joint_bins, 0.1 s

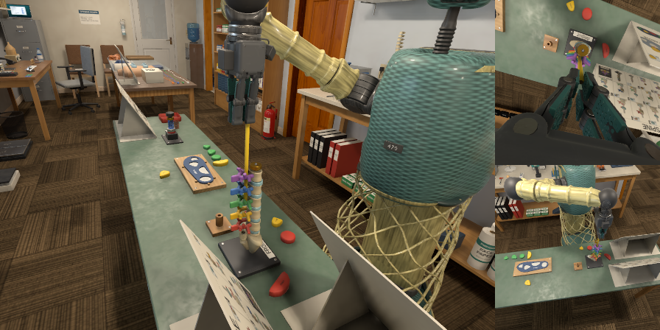R joints 125 34 72 94 118 91 -113, 742 -103 1149, 1 -1 -100, 19 98 0, 8. Torso joints 556. Base. Camera 1103 365 1316, -57 -70 -44, -78 62 3

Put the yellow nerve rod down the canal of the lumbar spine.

124 129 126 132 124 123 129 0 128 128 128 128
